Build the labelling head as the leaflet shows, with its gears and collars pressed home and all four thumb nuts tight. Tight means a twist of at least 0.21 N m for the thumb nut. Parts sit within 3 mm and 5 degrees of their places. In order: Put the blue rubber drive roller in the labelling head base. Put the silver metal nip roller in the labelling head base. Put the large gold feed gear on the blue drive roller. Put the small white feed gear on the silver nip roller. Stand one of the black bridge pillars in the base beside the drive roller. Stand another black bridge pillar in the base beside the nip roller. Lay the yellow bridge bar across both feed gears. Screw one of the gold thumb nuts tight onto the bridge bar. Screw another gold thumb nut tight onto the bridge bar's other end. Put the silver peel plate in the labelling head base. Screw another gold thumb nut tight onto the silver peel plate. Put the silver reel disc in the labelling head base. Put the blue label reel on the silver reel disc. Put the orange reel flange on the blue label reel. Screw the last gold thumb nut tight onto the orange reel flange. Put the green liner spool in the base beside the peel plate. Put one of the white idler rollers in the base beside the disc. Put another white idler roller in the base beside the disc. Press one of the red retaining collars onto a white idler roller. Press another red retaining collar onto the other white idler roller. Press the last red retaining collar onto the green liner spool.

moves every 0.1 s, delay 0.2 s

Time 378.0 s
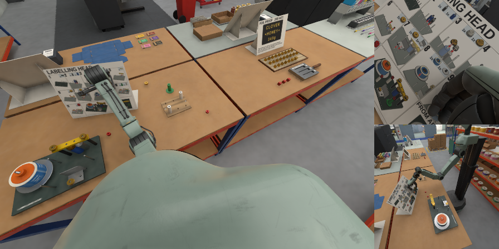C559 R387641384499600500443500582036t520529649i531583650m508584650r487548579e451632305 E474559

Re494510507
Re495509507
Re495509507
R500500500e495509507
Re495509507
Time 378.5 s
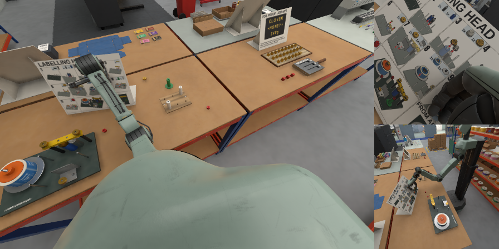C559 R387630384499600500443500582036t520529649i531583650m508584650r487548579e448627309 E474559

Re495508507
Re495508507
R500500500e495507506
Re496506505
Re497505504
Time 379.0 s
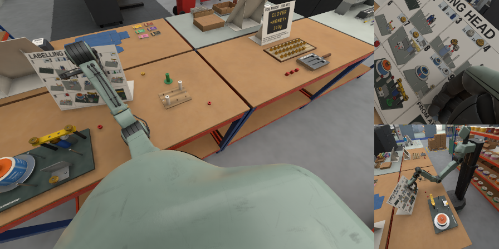C559 R387619384499600500443500582036t520529649i531583650m508584650r487548579e445621312 E474559

Re497504503
Re498503503
Re498503503
R500501500
Re499502501
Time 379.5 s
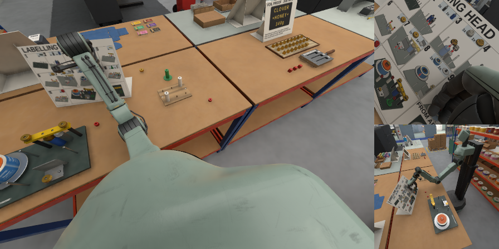C559 R387612384499600500443500582036t520529649i531583650m508584650r487548579e444617315 E474559

hold
hold
hold
hold
E512497
E539491
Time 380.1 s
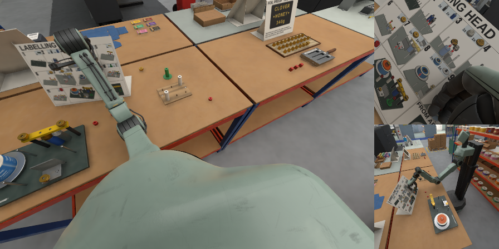C559 R387610384499600500443500582036t520529649i531583650m508584650r487548579e443616315 E474559

Rm500499500 E572484
E597479
E604477
E592480
Rm500501500 E561486
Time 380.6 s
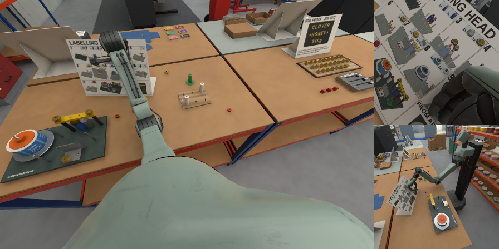C556 R428611407499600500465500594035t520529649i531583650m508583650r487548579e465617326 E488556

hold
hold
hold
hold
hold
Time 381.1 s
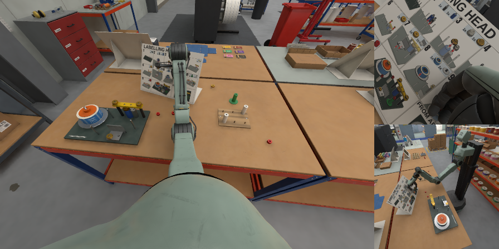C552 R487613420499600500498500600035t520529649i531583650m508584650r487548579e497618331 E507552

hold
R500492500
R502481501
R508467504500501500500
R515456508
R528455515500501500500
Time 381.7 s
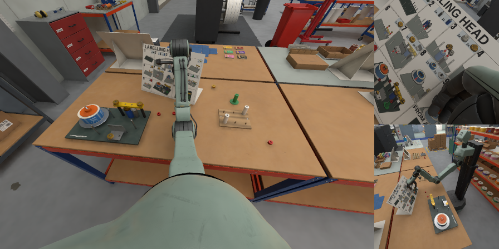C552 R489607420499600500498500600036t520529649i531583650m508584650r487548579e498615333 E507552

R541461522501502500500
R551472527501502500500
R556483530501502500500
R558493531502502500500
R557501531502502500500
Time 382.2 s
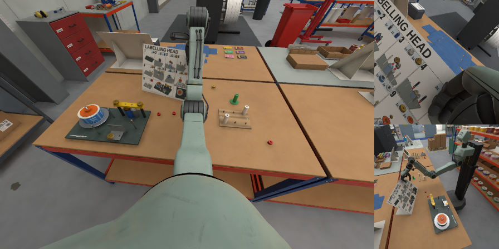C552 R510587432500600500501500600035t520529649i531583650m508584650r487548579e508594343 E507552

R552510528502502500500
R547516525502503499500
R543525524
R539537522502502500500
R534549519503502500500i500501500
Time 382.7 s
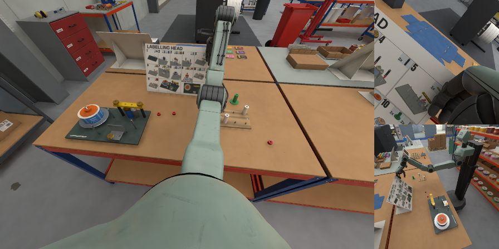C552 R538590447500600501505499600035t520529649i531583650m508584650r487548579e524578344 E507552

R525559514503502499500
R515564509502502499500
R507561505502502499500
R502552502
R500536501501501499500
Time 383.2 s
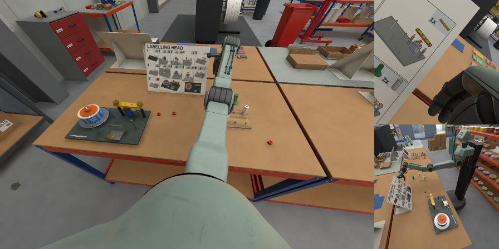C552 R553619454500600502508498600036t520529649i531584650m508584650r487548579e531578342 E507552

R499520501
R499509500
hold
hold
R499504500
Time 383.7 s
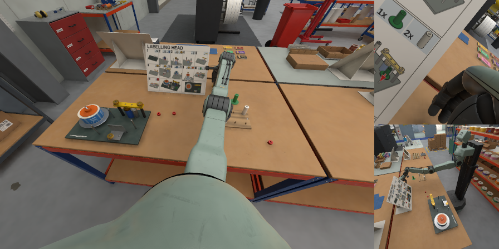C552 R553633455501600503510497599036t520529649i531584650m508584650r487548579e531587341 E507552

R498509500501500501500
R499511500
R500511500t500502500i500497500m500498500
R500507499t500505500i500494500m500495500
R500503500t500505500i500494500m500495500
